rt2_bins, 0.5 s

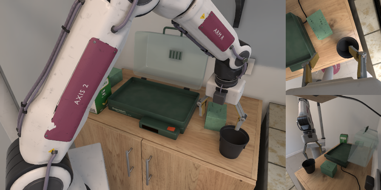R 565 128 131, 16 12 -98, 59 -81 0, 116. Camera 154 -317 612, 23 79 -56, 96 -30 -2

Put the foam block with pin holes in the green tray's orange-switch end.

0 170 189 116 137 115 172 50
